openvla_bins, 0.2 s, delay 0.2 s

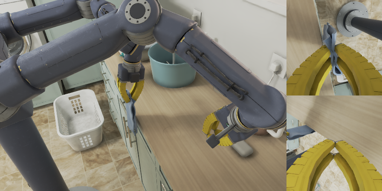R 206 112 714, -24 36 90, 48 85 -21, 0. L -56 14 952, -9 81 57, -93 13 -34, 3. Camera 740, -7 -78 -63

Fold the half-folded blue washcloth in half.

128 128 128 128 128 128 3 140 140 143 126 125 132 6
